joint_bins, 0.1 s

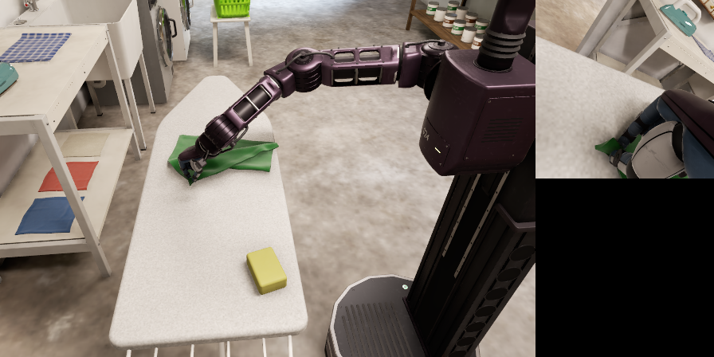R joints 86 19 -111 58 -123 63 -90, 674 -158 891, 3 -2 -100, 82 -57 3, 0, tips 13 34 102, 14 48 103, 6 38 53, -9 36 47, -18 35 42. Torso joints 672. Camera 544 667 1564, -7 -77 -64, -100 9 0

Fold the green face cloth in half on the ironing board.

130 130 128 130 129 129 127 0 128 128 128 128 128 128 128 128 128 128 128 128 128 128 128 128
